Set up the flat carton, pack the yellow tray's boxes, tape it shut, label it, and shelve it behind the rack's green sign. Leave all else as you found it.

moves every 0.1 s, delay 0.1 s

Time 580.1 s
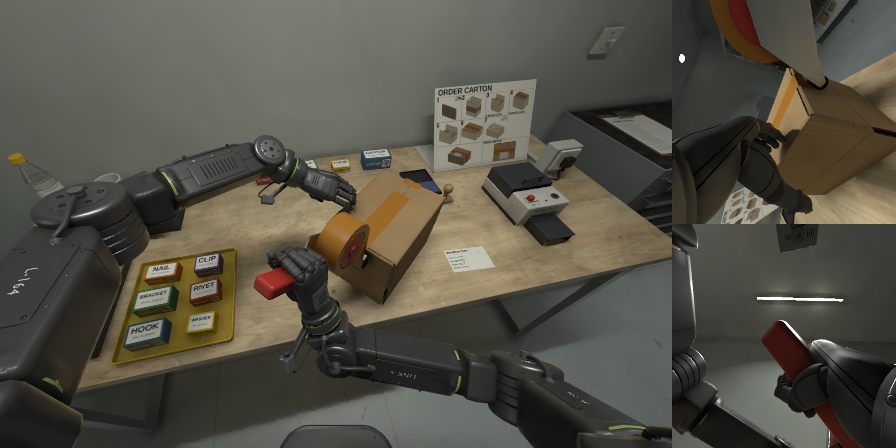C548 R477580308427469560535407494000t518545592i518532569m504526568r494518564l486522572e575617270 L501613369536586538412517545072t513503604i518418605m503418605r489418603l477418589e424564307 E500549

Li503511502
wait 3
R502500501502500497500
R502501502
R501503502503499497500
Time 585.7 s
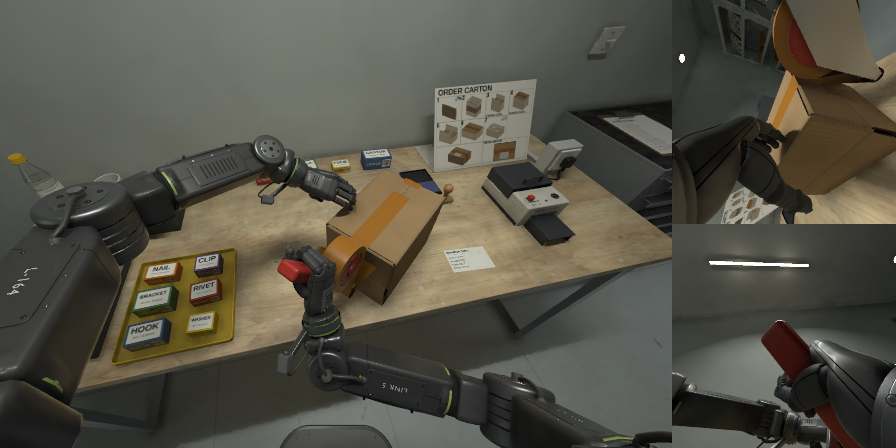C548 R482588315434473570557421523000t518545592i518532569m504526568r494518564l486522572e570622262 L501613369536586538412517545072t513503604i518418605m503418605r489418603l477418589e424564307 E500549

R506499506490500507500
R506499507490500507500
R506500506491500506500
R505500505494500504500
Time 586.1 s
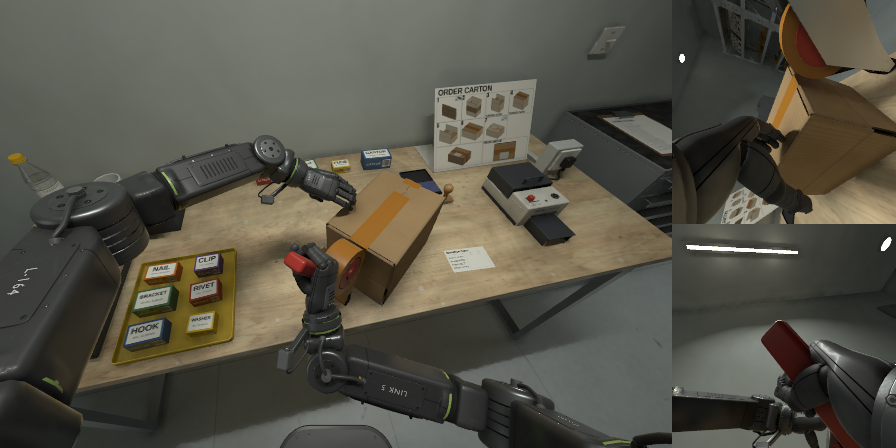C548 R484588317436475572563429531000t518545592i518532569m504526568r494518564l486522572e569623260 L501613369536586538412517545072t513503604i518418605m503418605r489418603l477418589e424564307 E500549

R504500503496501502500
Li503511501
hold
hold
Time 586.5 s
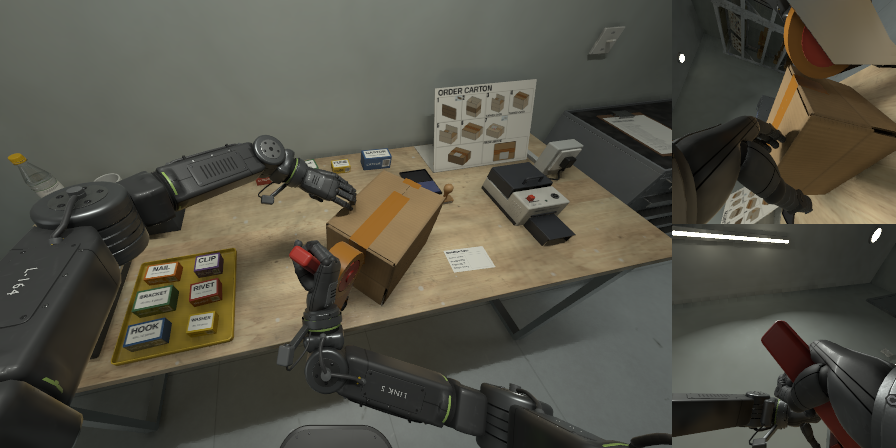C548 R485588318437476574566433534000t518545592i518532569m504526568r494518564l486522572e569623259 L501613369536586538412517545072t513503604i518418605m503418605r489418603l477418589e424564307 E500549

R501491501
R502480502499500500500
R504466503 Li503510501
R505457504499500501500
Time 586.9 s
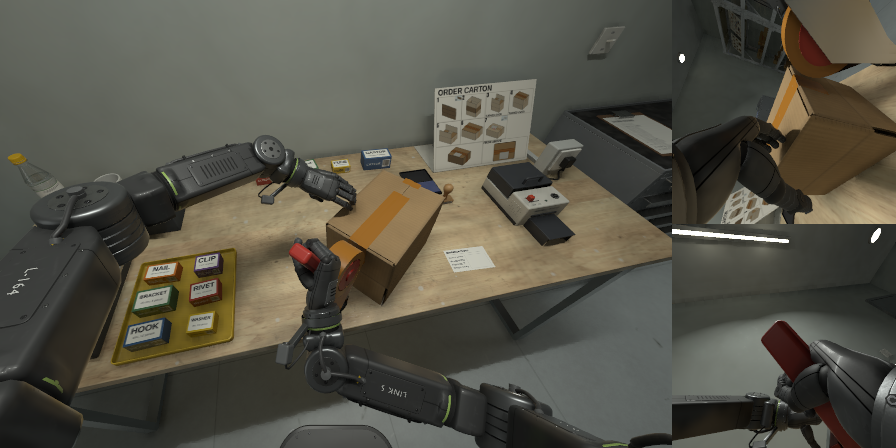C548 R485584318437477574566433535000t518545592i518532569m504526568r494518564l486522572e568623260 L501613369536586538412517545072t513503604i518419605m503418605r489418603l477418589e424564307 E500549

R505451506498500501500
R504448507498499501500
R506444511497500502500
R509442516497500502500 Li503510502
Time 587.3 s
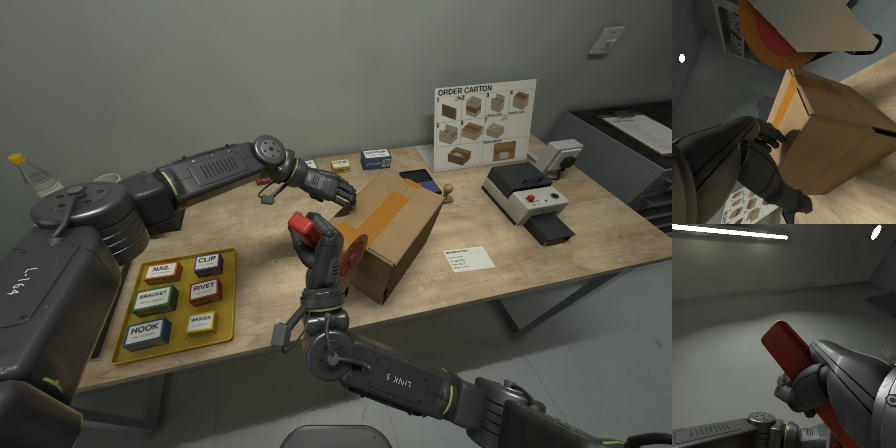C548 R486569321437478575567435537000t518545592i518532569m504526568r494518564l486522572e564623263 L501613369536586538412517545072t513503604i518418605m503418605r489418603l477418589e424564307 E500549

R513443520497500502500e482491525
R517446523497500502500
R522454525496500503500e493486529
R526463528496500503500
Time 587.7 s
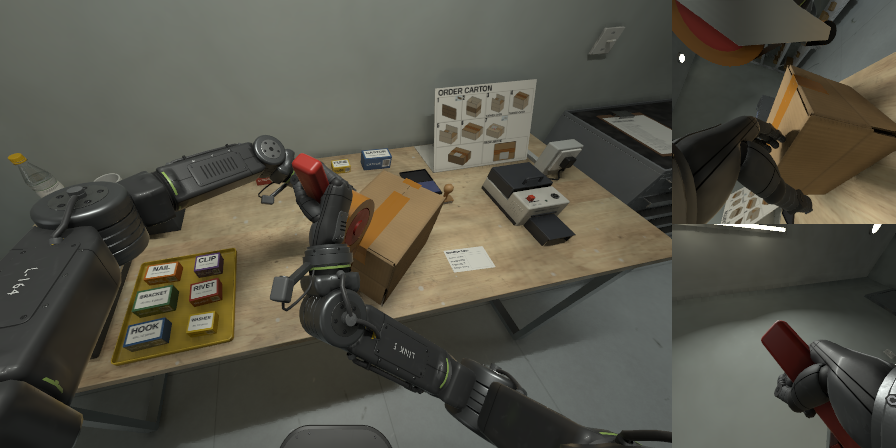C548 R490550327438478576569439539000t517545592i518532569m504526568r494518564l486522572e559620271 L501613369536586538412517545073t513503604i518418605m503418605r489418603l477418589e424564307 E500549

R530472533495500504500e509484527
R534478539494500504500e522478532
R538482546494501504500e529475532
R542485551493501504500
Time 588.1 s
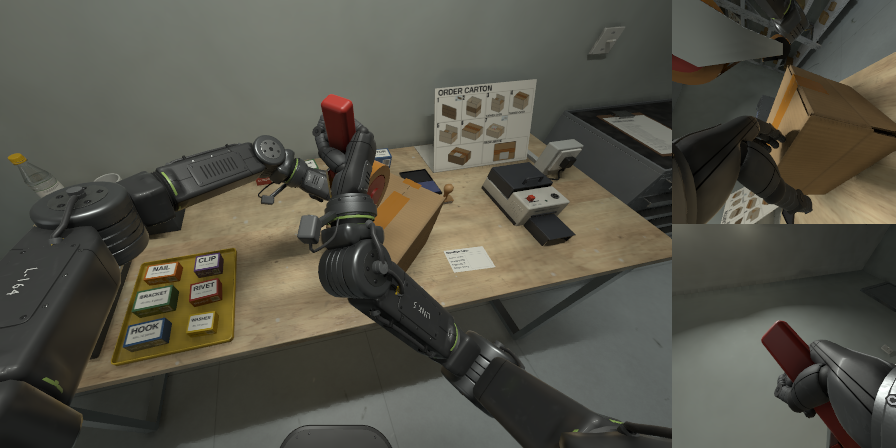C548 R499541338439480576571445543000t517545592i518532569m504526568r494518564l486522572e564614280 L501613369536586538412517545072t513503604i518418605m503418605r489418603l477418589e424564307 E500549

R545490555493501504500
R547493557493501504500 Li503511501
R547497559493501504500
R547498559493501505500
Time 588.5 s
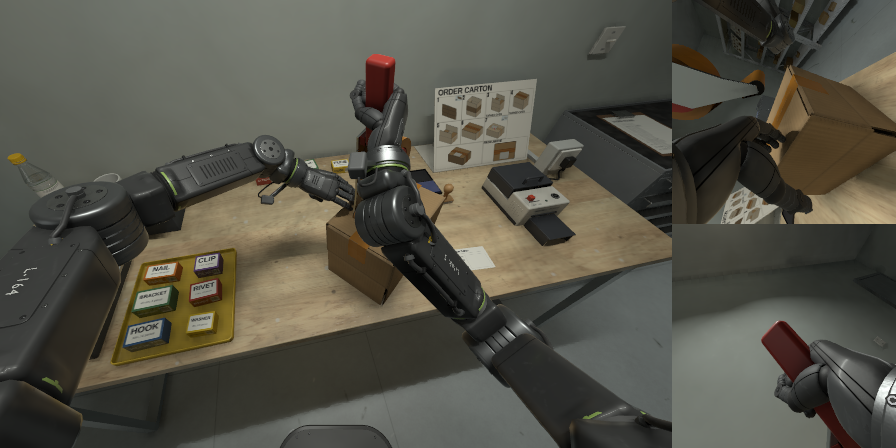C548 R513538356440482578574452547000t517545592i518532569m504526568r494518564l486522572e572608285 L501613368536586537412517545072t513503604i518418605m503418605r489418603l477418589e424564307 E500549

R547500558493501505500e520481512
R547502557493501505500
R547503556493501505500e519479513
R547505555492501505500
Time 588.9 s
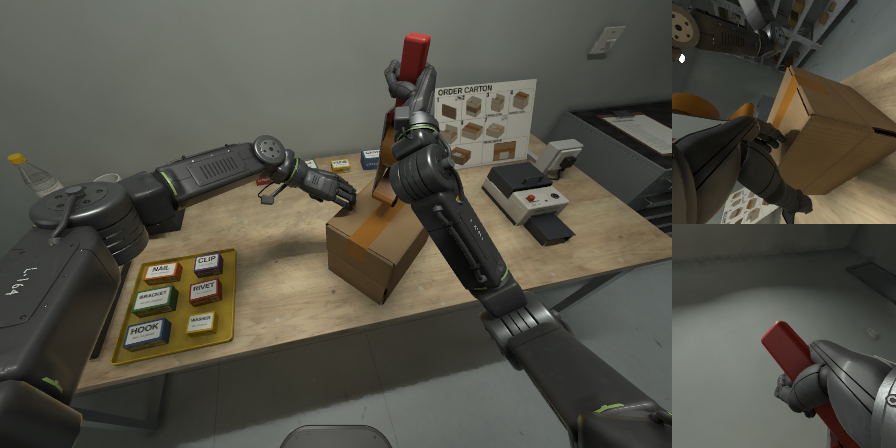C548 R527538375440484579577459550000t517545592i518532569m504526568r494518564l486522572e577602289 L501613368536586537412517545072t513503604i518419605m503418605r489418603l477418589e424564306 E500549

R547505554492501505500 Li503510502
R547506554492501505500e513475514
R547507554492501504500
R547508554492501504500
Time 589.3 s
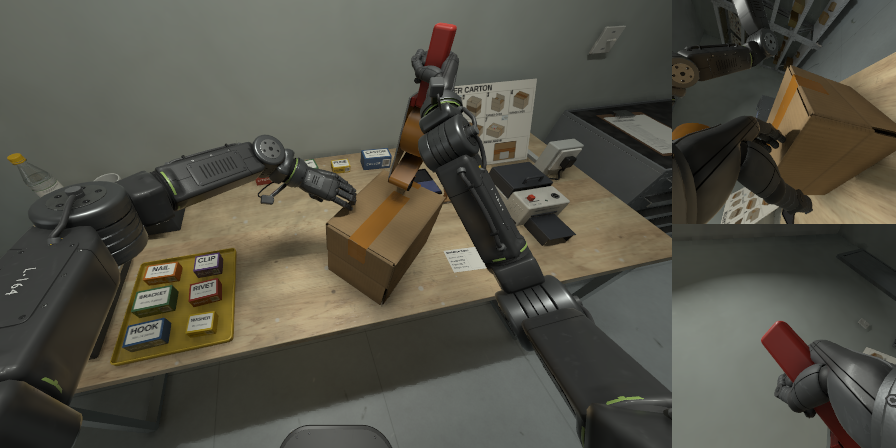C548 R541540393441487580579468553000t517545592i518532569m504526568r494518564l486522572e581594293 L501613368536586537412517545072t513503604i518418606m503418605r489418603l477418589e424564306 E500549

R547509554492501505500
R547510553492501505500
R545515554491501506500e498464521 Li503510501
R543520552491502506500
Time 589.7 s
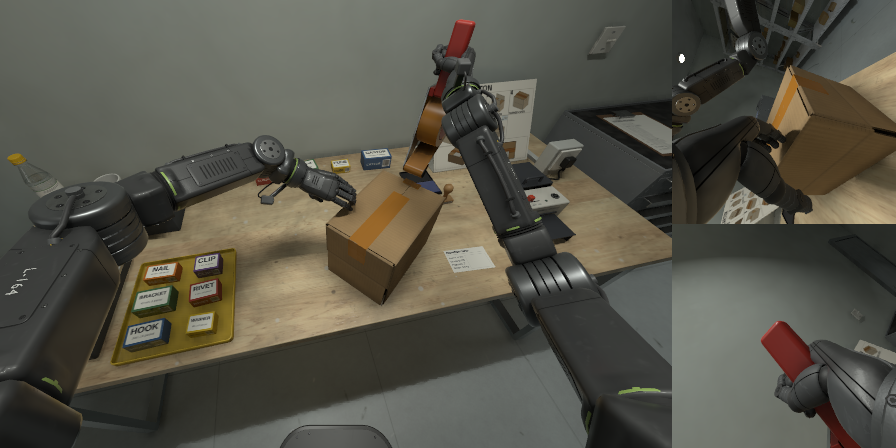C548 R556543411442490580580477555000t517545592i518531569m504526568r494518564l486522572e581585299 L501613368536586537412517545072t513503604i518419606m503418605r489418603l477418589e423564306 E500549

R537524545491502505500
R529523535492502504500
R518516521
hold
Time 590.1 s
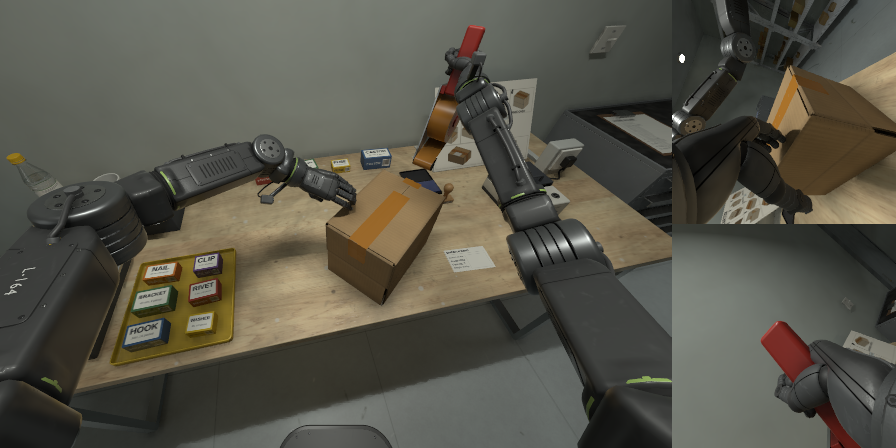C548 R566549425443492581582486556000t517545592i518531569m504526568r494518564l486522572e578575305 L501613368536586537412517545072t513503604i518419605m503418605r489418603l477418589e423564306 E500549

hold
hold
Li503509501
hold
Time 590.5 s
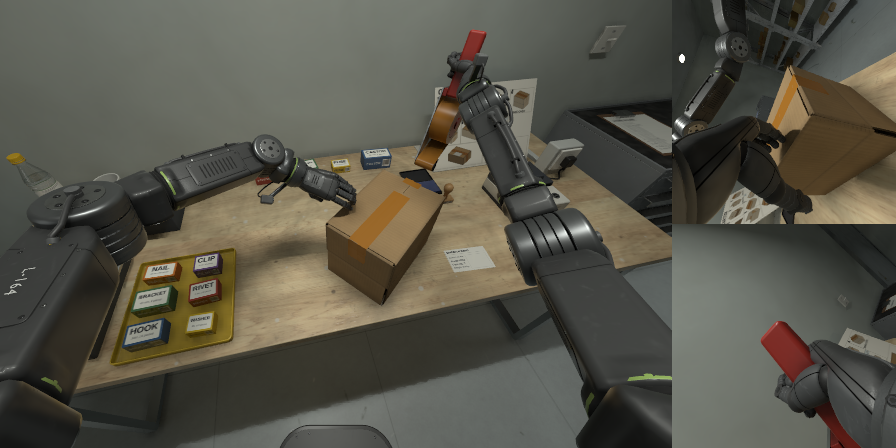C548 R568551426443494582582487556000t517545592i518531569m504527568r494518564l486522572e577574305 L501613368536586537412517545072t513503604i518419605m503418605r489418603l477418589e423564306 E500549

R501500500499500501500
hold
R500503499
R500506499
R500511499
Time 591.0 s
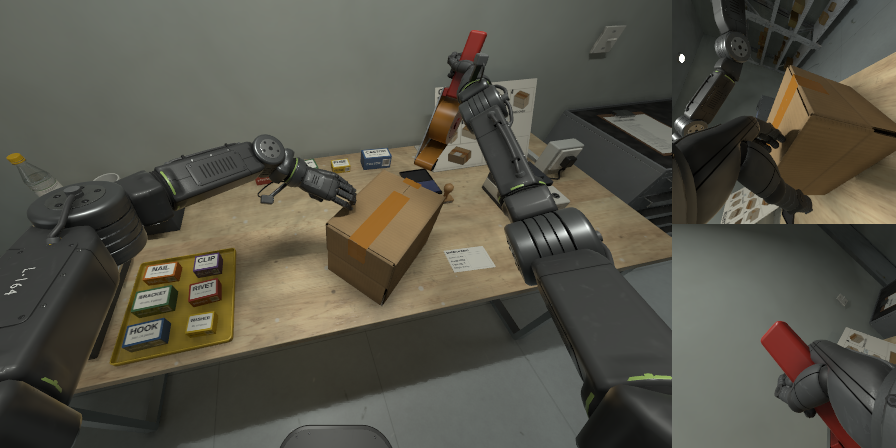C548 R568551426443493582582488556000t517545592i518531569m504527568r494518564l486522572e577575305 L501613368536586537412517545072t513503604i518418605m503418605r489418603l477418589e423564306 E500549

R500514499 Li503509502
R500517498
R499518498
R499518498
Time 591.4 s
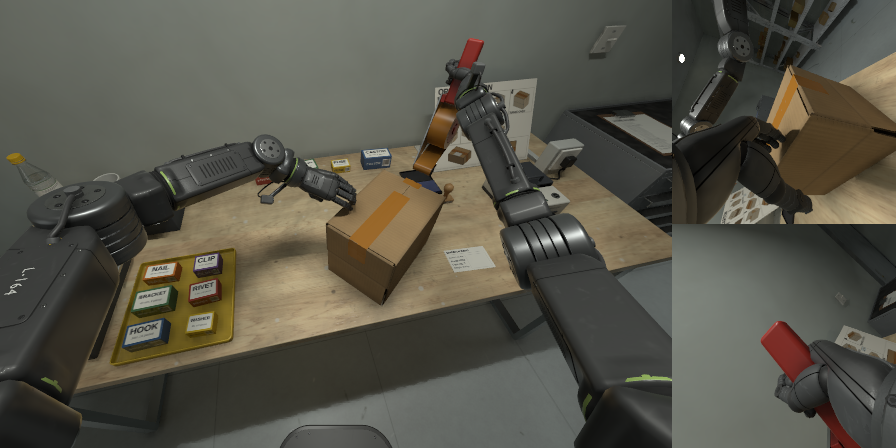C548 R568556426443493582582488556000t517545592i518531569m504527568r494518564l486522572e576578304 L501613368536586537412517545073t513503604i518418605m503418605r489418603l477418589e423564306 E500549

R498518498
R498519498
R499519497499500500500 Li503510501
R499520496
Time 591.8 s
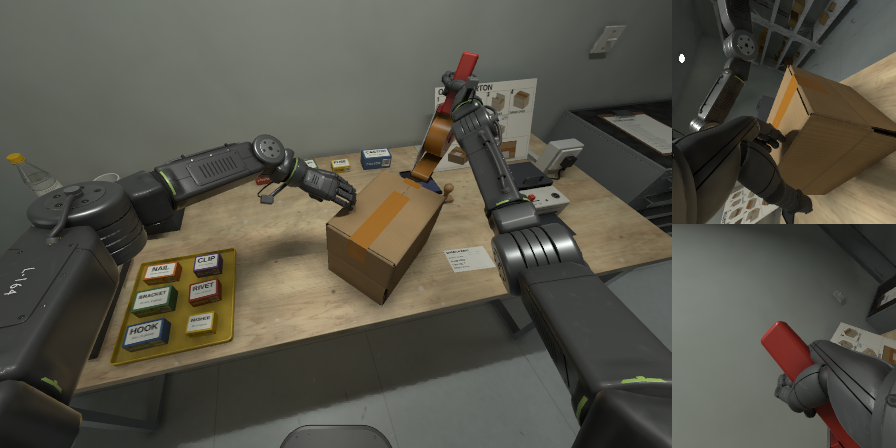C548 R568562426443493582582488556000t517545592i518531569m504527568r494518564l486522572e573582303 L501613368536586537412517545073t513503604i518418605m503418605r489418603l477418589e423564306 E500549

R498518495
R497515494
R496511493 Li503510502
R494508491
